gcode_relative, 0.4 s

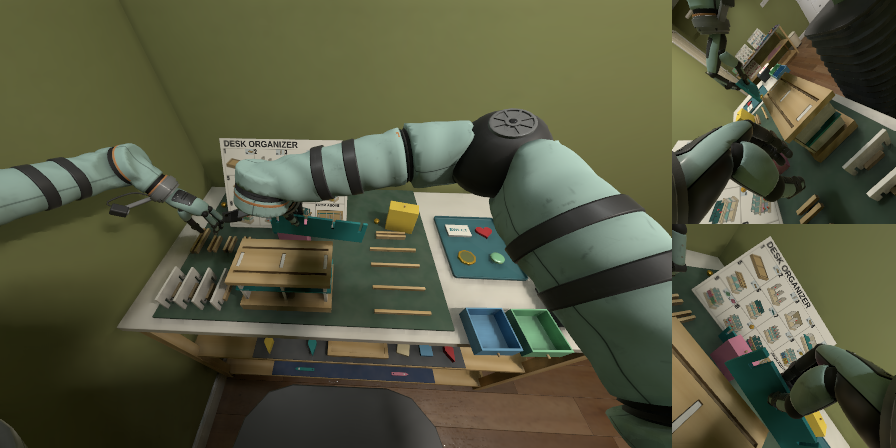R 472 109 1048, 5 -14 -99, 100 4 4, 1, tips 13 30 104, 17 44 105, 4 44 105. L 481 343 992, 0 0 -100, 0 100 0, 26, tips 13 -20 104, 18 -58 105, 3 -58 105. Base. Camera 118 6 1417, 68 3 -73, 4 -100 0

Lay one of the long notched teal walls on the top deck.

T1 G91 G1 X-7.2 Y51.4 Z-6.7 A-2.1 B-0.1 C-0.2 S0.5
